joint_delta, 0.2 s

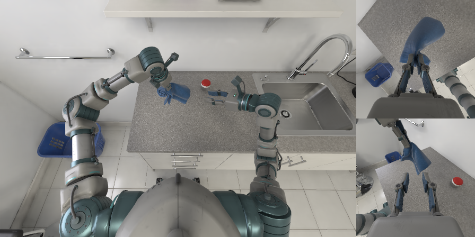R joints 39 31 -3 131 76 -86 -3, 456 -136 1190, 50 77 -40, 84 -54 3, 33. L joints 93 25 -65 99 77 -101 28, 531 50 1168, 36 -14 -92, -64 -76 -13, 7. Torso joints 389. Base. Head 0 60. Camera 69 -2 1675, 50 0 -87, 0 -100 0

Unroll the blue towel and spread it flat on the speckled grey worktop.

R506479486511468508521500 L519501512502491490565497 T501 B500500500 E500499
